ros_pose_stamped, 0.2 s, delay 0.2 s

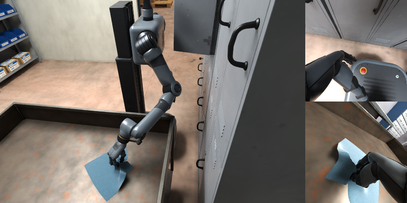R -14 -646 613, 0 0 -100, -62 -79 0, 1, tips 17 39 122, 24 57 124, 6 57 123, -13 42 57. L 153 178 442, -32 -65 -69, -65 -38 66, 96, tips 17 13 122, 29 -106 123, 6 -107 125, -18 -107 121. Camera 328 -1198 1501, -18 77 -62, 98 19 -6
right_pose: {position: {x: -0.0139, y: -0.6457, z: 0.6130}, orientation: {x: -0.945, y: 0.327, z: 0.001, w: 0.001}}
right_gripper: {position: 0.0010}
right_thumb: {thumb_x: 0.0174, thumb_y: 0.0393, thumb_z: 0.1224}
right_index: {index_x: 0.0244, index_y: 0.0569, index_z: 0.1244}
right_middle: {middle_x: 0.0056, middle_y: 0.0568, middle_z: 0.1235}
right_ring: {ring_x: -0.0135, ring_y: 0.0421, ring_z: 0.0574}
left_pose: {position: {x: 0.1534, y: 0.1776, z: 0.4419}, orientation: {x: 0.830, y: -0.395, z: -0.004, w: 0.393}}
left_gripper: {position: 0.0960}
left_thumb: {thumb_x: 0.0171, thumb_y: 0.0126, thumb_z: 0.1220}
left_index: {index_x: 0.0291, index_y: -0.1062, index_z: 0.1234}
left_middle: {middle_x: 0.0056, middle_y: -0.1070, middle_z: 0.1246}
left_ring: {ring_x: -0.0180, ring_y: -0.1070, ring_z: 0.1210}

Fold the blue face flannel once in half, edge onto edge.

right_pose: {position: {x: -0.0117, y: -0.6438, z: 0.6106}, orientation: {x: -0.944, y: 0.329, z: 0.002, w: 0.002}}
right_gripper: {position: 0.0213}
right_thumb: {thumb_x: 0.0172, thumb_y: 0.0259, thumb_z: 0.1239}
right_index: {index_x: 0.0255, index_y: 0.0661, index_z: 0.1252}
right_middle: {middle_x: 0.0056, middle_y: 0.0662, middle_z: 0.1251}
right_ring: {ring_x: -0.0135, ring_y: 0.0401, ring_z: 0.0664}
left_pose: {position: {x: 0.1535, y: 0.1775, z: 0.4420}, orientation: {x: 0.830, y: -0.395, z: -0.004, w: 0.393}}
